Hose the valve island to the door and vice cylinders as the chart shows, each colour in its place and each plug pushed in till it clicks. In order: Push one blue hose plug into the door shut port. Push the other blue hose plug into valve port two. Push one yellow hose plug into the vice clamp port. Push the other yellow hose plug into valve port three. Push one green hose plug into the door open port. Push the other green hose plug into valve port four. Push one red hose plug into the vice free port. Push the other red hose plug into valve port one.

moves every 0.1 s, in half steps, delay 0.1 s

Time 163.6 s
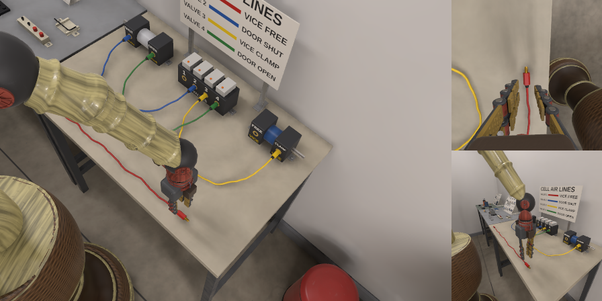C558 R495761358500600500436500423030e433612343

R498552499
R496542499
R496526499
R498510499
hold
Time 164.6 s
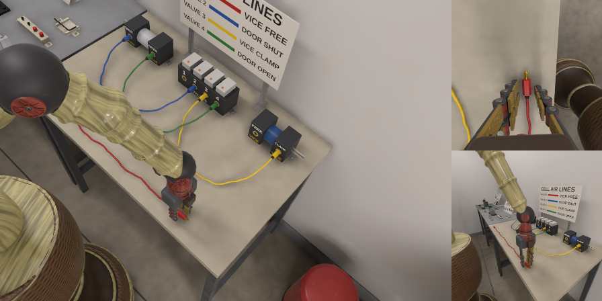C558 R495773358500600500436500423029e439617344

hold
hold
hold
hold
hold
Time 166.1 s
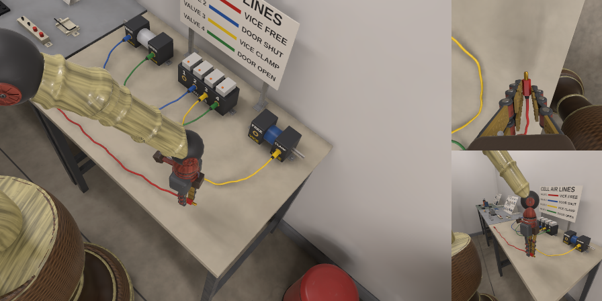C558 R500757364500600500460500408015e432611345

R544494555500464500500
R544496555501464498500
R542496556501462498500
R544496553502462500500
R544496555502464500500
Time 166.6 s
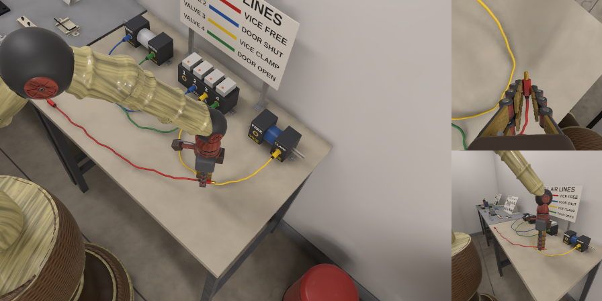C558 R514756381500600499498499400015e441618354

R546498555502464500500
R544496555501462498500
R542496554501462498500
R544494555502464500500
R544498555502464500500
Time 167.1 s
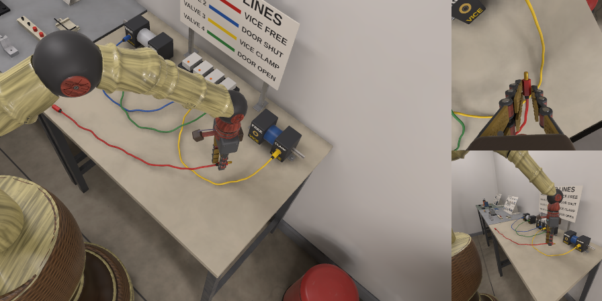C558 R527756396499600500532500405015e450626362

R546502555502462500500
R544504553501462498500
R542512554501464498500
R539520550500464498500
R541524548500464498500
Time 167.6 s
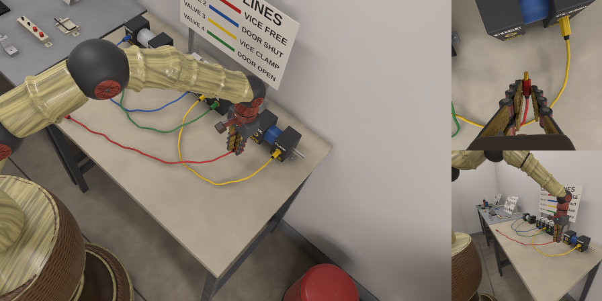C558 R539759410499600500560500420015e456635369

R538522544501466498500
R529512534502480500500
R518502522502492500500
R509496510
hold
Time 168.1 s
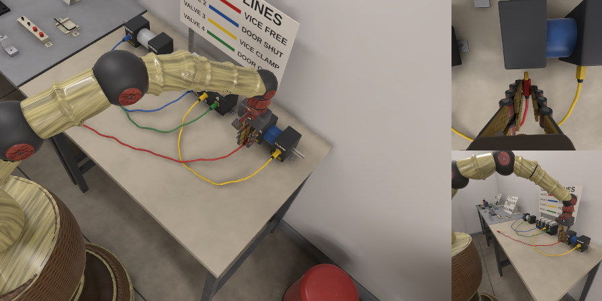C558 R547763420499600500575500434015e464648375

R498496499
hold
hold
R503496503
R506494507500498500500
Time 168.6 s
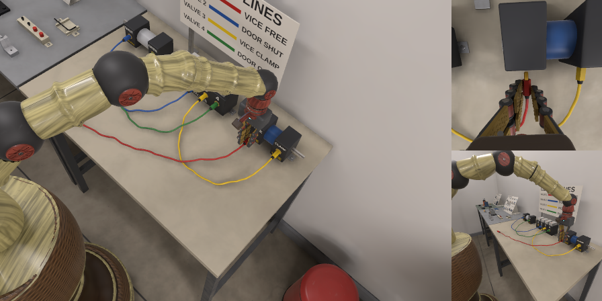C558 R548763420500600500575500434015e464649375

R506496509
R506496507
R506496507501500498500
R504494507
R501496506
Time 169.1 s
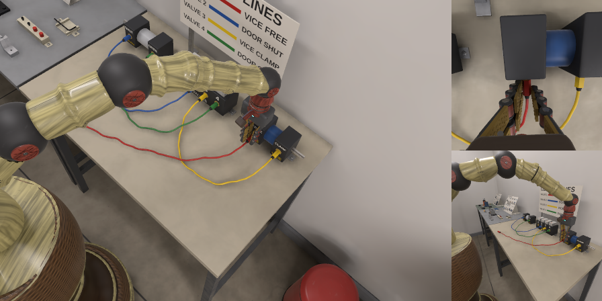C558 R550763422500600500575500434015e465651376

R501496504
hold
hold
R503496505
R509496510
R512496516
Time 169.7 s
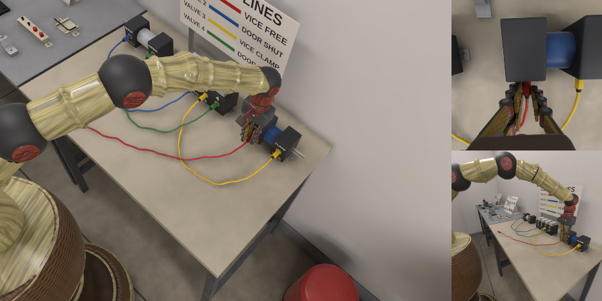C558 R551763423500600500575500434015e466653377

R512496516
R512496516
R512496516
R506496507
R501496504
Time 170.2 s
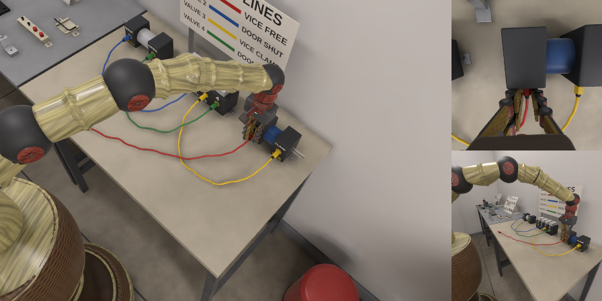C558 R552763424499600499575500434015e467656379

R498496499
R495496495
R492494494
hold
R493494496
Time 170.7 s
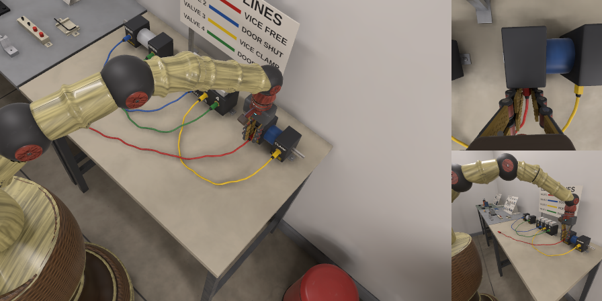C558 R552764424500600500575500434015e466654378

hold
R493494496500500500515
R495494497
R498494499
hold
hold
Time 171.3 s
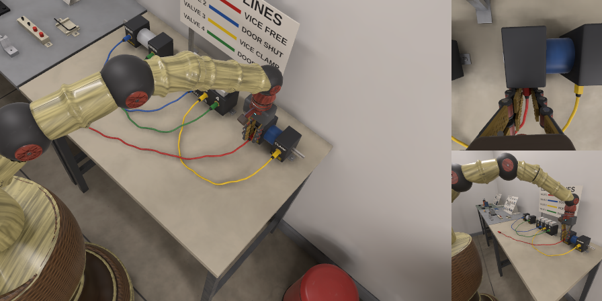C558 R552763424501600500575500434021e466653378

hold
hold
hold
hold
R490482492
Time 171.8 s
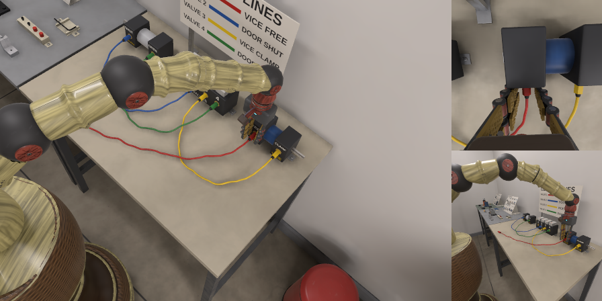C558 R552763424500600500575500434030e466654378

R482468484500498500500
R465450476500492500500
R444446473500486500500
R426452483500476500500
R410470495499466502500
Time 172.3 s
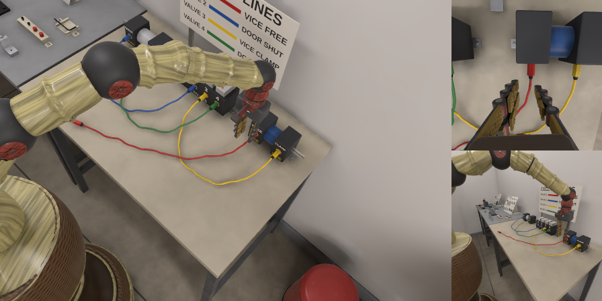C558 R541753419501600501582500443030e457638373

R402486505499462502500
R401496510500462500500
R402498512500464500500
R401496510499464502500
R401496510499462502500
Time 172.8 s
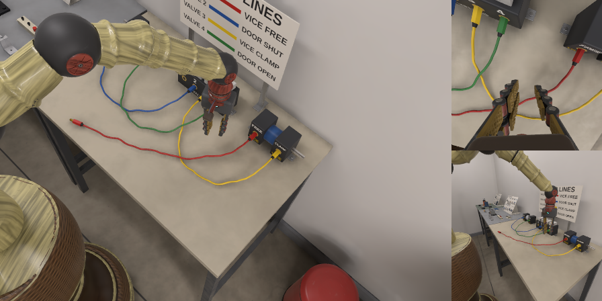C558 R515752422501600500597499474030e442624373

R400498510500462502500
R400496512500464502500
R402496512500464502500
R402496512500464502500
R401498510499462502500
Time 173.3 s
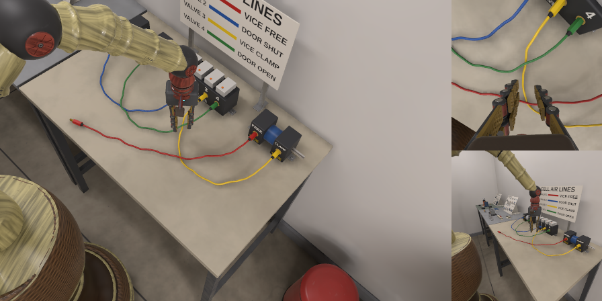C558 R488752425501600500600499509030e427615373

R401496510499462502500
R400498510500464502500
R402496512500464502500
R401498510500464502500
R402498512500462500500
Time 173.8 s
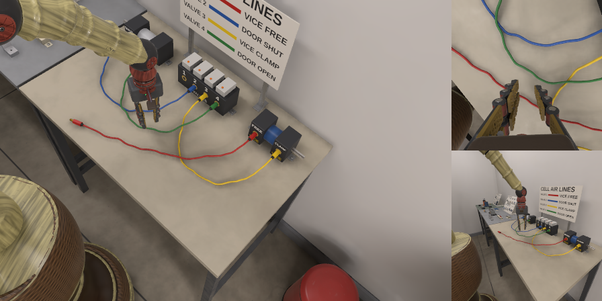C558 R464752428501600500592500540030e416611372

R402496512500462500500
R402496512500464502500
R401498510500464502500
R402498512500462502500
R404498511500462502500
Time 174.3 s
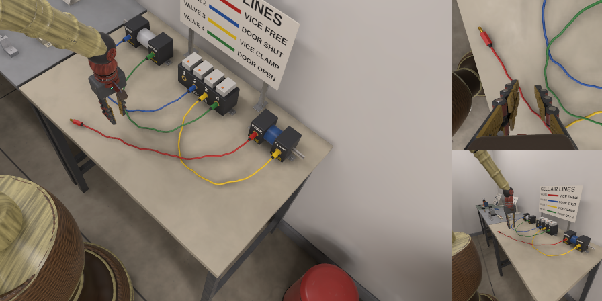C558 R438753432501600500572499569030e403606371

R403504509500464502500
R405510509500464502500
R412516509499466504500
R421520507499470504500
R444520506500480502500
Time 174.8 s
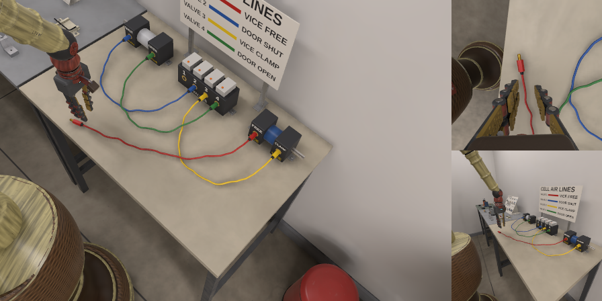C558 R412756434501600499546500589030e392605372

R466516502502490501500
R485506497
R497500497
hold
hold
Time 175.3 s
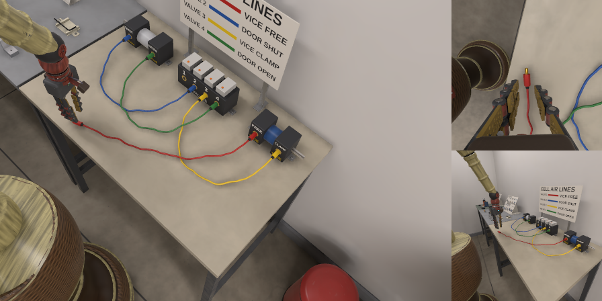C558 R406759435501600500539500592030e389606374

hold
hold
hold
R504498499
hold
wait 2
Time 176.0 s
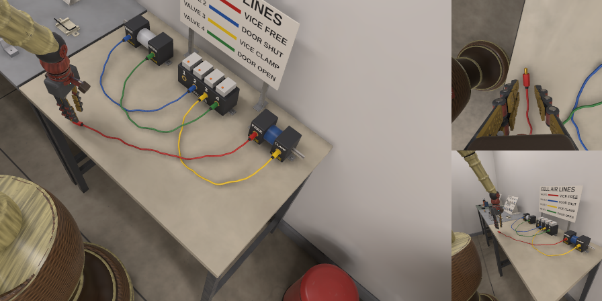C558 R406759435500600500539500592030e390607374

R501516496
R503534495
R503548495
R503550497
R501542496
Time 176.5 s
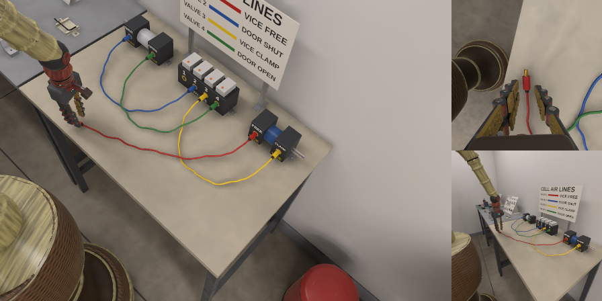C558 R406769435500600500539500592030e392612381

R501526496
R501512496
hold
hold
R501498498500500500470
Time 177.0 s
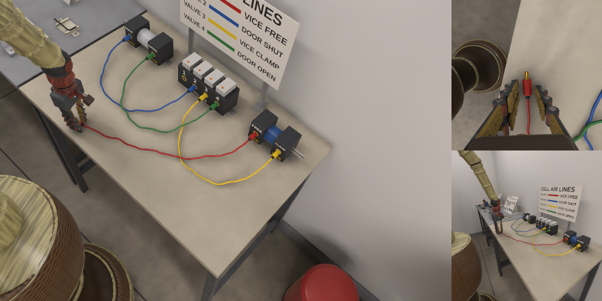C558 R406773435500600500539500592030e392614384

hold
hold
hold
hold
hold
hold
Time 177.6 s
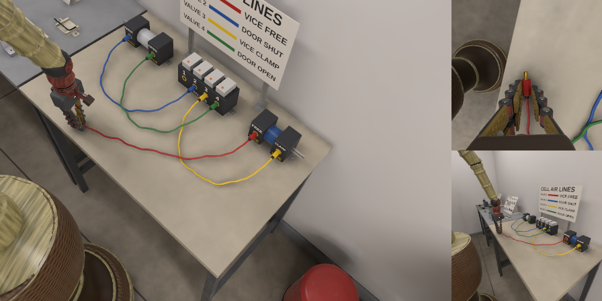C558 R406773435500600500539500592016e392614384

hold
hold
hold
R500494498
R500480498
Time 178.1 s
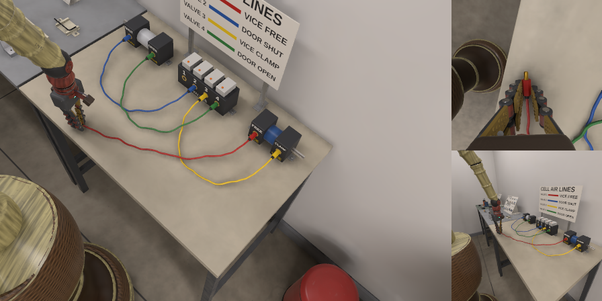C558 R406773435500600500539500592015e392614384

R502464500500502500500
R506448501500516500500
R513440501500532500500
R525442510500538500500
R539452517499538502500
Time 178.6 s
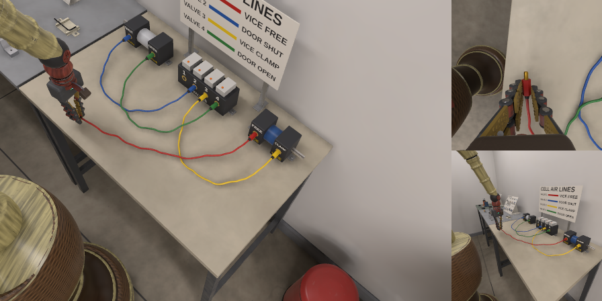C558 R408762435501600501553499585015e391609377

R551468525498538500500
R558484527500538500500
R560494526500538500500
R562496526500538498500
R562496526501538498500
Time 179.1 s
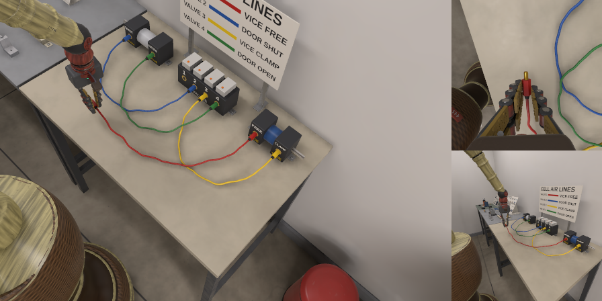C558 R422757443499600499580501560015e396609378

R560496526501538498500
R560496526501538498500
R560498526500538498500
R558498527500538500500
R558498527500538500500
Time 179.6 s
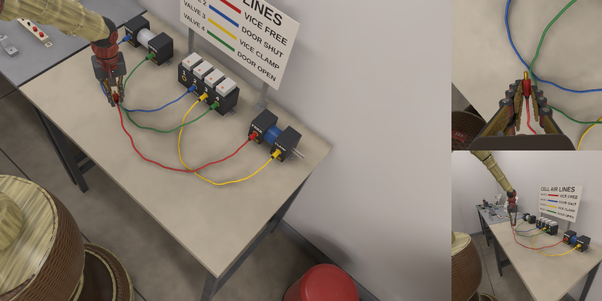C558 R440757451499600499597501525015e406614385

R560496526501538498500
R560496526501540498500
R558498527502538500500
R560498528500538500500
R560496528500538498500
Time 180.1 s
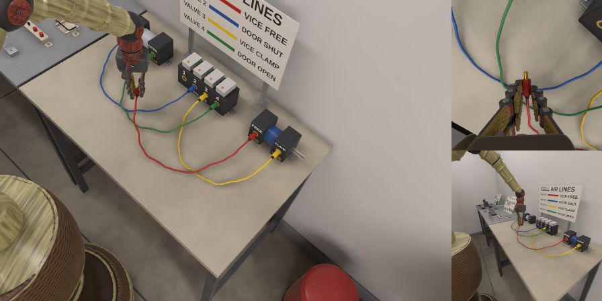C558 R455757458499600500600501492015e413619389

R558498527501538498500
R556500527501538498500
R556506527500538498500
R554514528500538498500
R550522529502538500500
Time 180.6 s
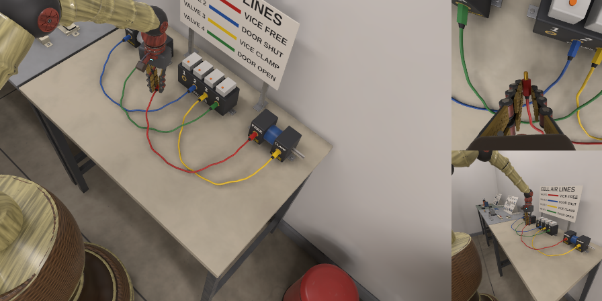C558 R471758467500600499590500457015e422627396

R547524532502538500500
R543520533501536498500
R534514529501522498500
R522506521501508498500
R509498510
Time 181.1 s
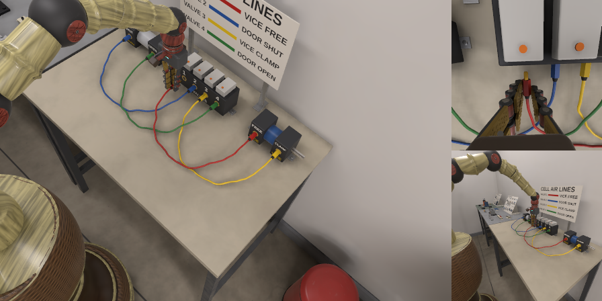C558 R484764476500600499575500434015e431640403

R500494502
hold
hold
hold
hold
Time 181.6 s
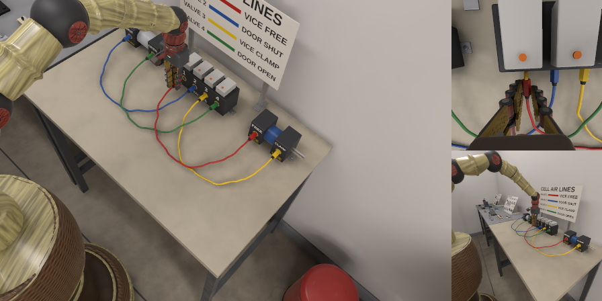C558 R484764476500600500575500434015e431640403

R496498499
R494496499
hold
hold
hold
R502498501500502500500
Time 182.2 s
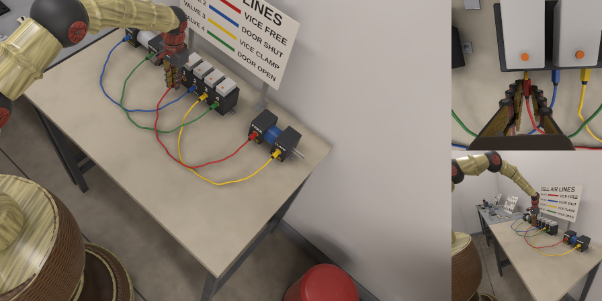C558 R484764476500600500575500434015e431640403

R506498507
R506496507
R504494507500500500500
R504494507
R506496507
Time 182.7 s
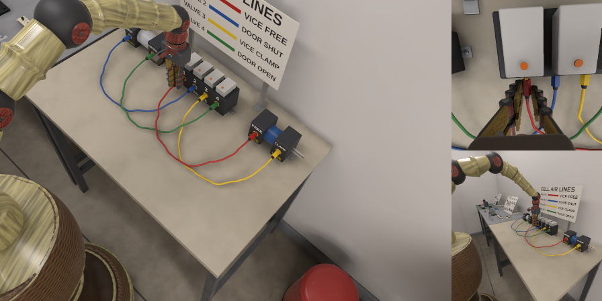C558 R485764478500600499574500433015e432642405

hold
hold
R500498502
hold
R500498502
R504498507
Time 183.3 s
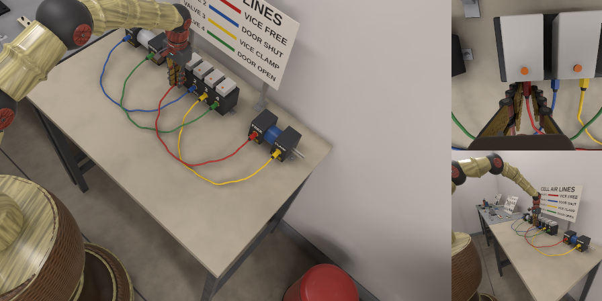C558 R486764479500600499574500433015e432643405

R509498510
R512498516
R514498515
R514498515
R512498516
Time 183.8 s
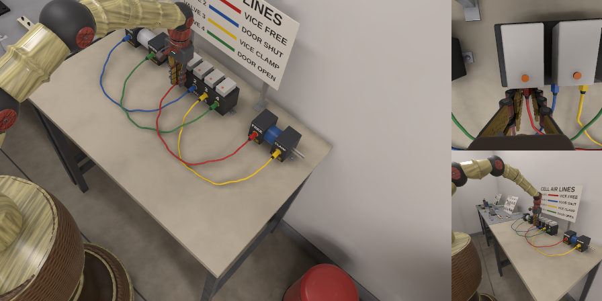C558 R488764481499600499574500433015e434646407

R506498507
R503498503
R498498499
R495498495
R494498493
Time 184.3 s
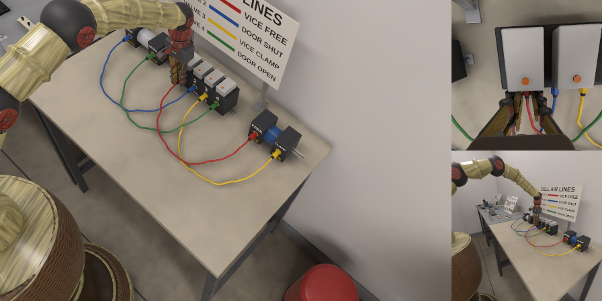C558 R488764481500600499574500433015e433645406

hold
hold
R497498497500500500515
R498496499
Re510510514
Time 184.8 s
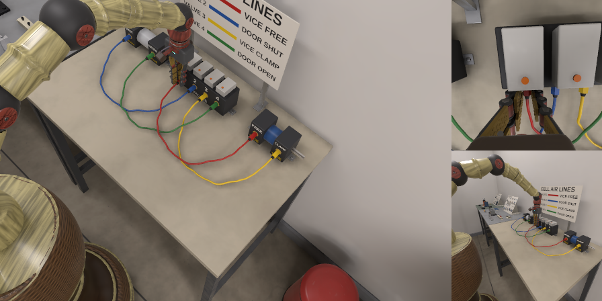C558 R488764481500600500575500433015e433644406

hold
hold
R498496499
hold
hold
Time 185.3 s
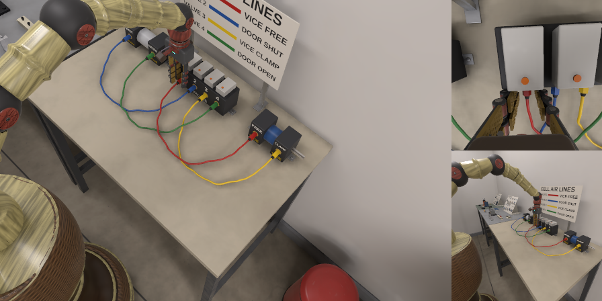C558 R488764481500600500574500433030e433644406

R492484494500500500515
R486468487
R478444477
R472430468
R466418461
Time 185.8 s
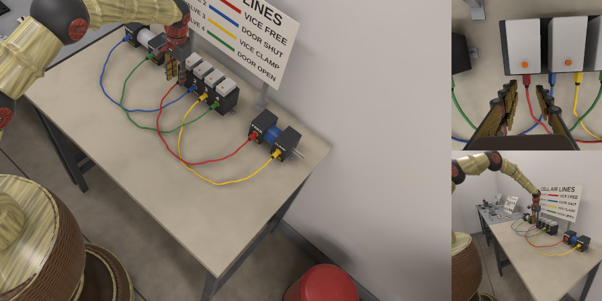C558 R485756477500600500574500433040e431638403

R460414456
R456414453
R455416451
R455420451
R458428455
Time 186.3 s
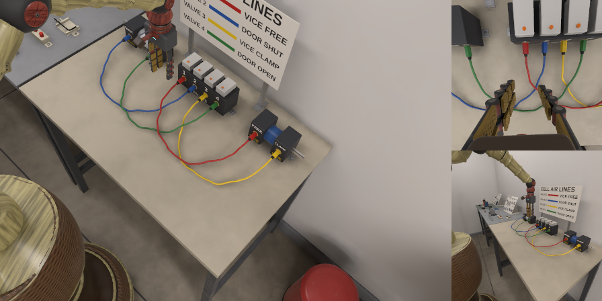C558 R474735465501600501575500433045e421619390

R467444465
R477460475
R488478486
hold
hold
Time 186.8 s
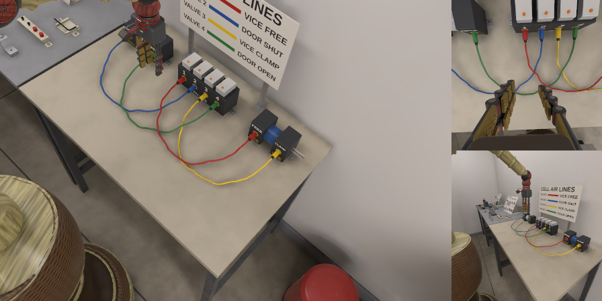C558 R468724459500600500574500433045e413610381

hold
hold
R497494495
hold
hold
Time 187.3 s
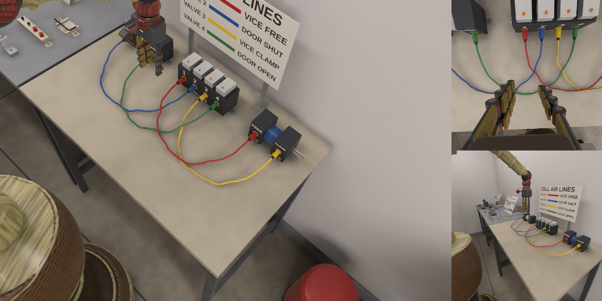C558 R468724458500600500574500433045e413610381

hold
hold
hold
hold
hold
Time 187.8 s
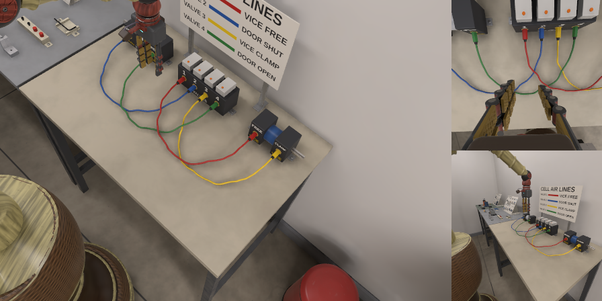C558 R468724458500600500574500433045e413610381

hold
hold
hold
hold
hold
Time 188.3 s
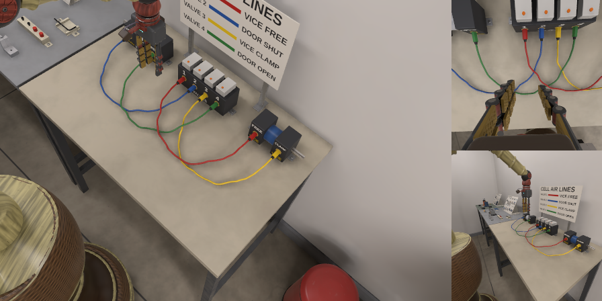C558 R468724458500600500574500433045e413610381

done
